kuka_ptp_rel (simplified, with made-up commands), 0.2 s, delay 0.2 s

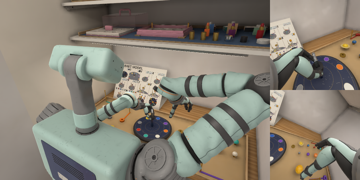R joints 126 70 -99 136 -130 97 -87, 399 -155 273, 6 12 -99, 88 -47 0, 81, tips 13 -10 103, 18 89 104, 3 89 105. L joints 40 27 -31 111 57 -92 95, 505 42 108, 2 -50 -86, -100 -5 1, 18, tips 12 -18 104, 12 -59 105, 5 -38 53. Torso joints 297. Base. Camera -220 -345 737, 72 50 -48, 54 -84 -6

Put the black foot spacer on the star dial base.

L: PTP_REL {A1 -0.46, A2 -0.10, A3 -0.21, A4 -0.31, A5 -0.69, A6 0.82, A7 -0.51}
L: GRIP(2.7)
